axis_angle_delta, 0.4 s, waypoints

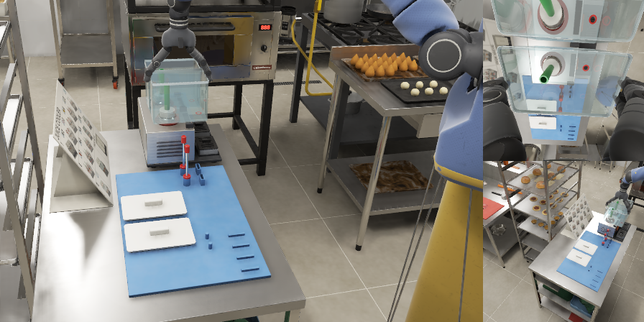R 177 -1063 309, 2 0 -100, -71 70 -1, 152, tips 0 -106 167, 15 105 169, -15 105 169. Base. Camera 1535 -42 1000, -75 -42 -51, -51 86 6

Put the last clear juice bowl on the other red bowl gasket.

position: 0.0 0.0 -0.7; rotation: -0.55 0.78 0.31 0.6; thumb: 0.0 2.2 1.0; index: 0.0 -1.7 0.8; middle: 0.0 -1.7 0.8
base: 0.0 0.0 0.0
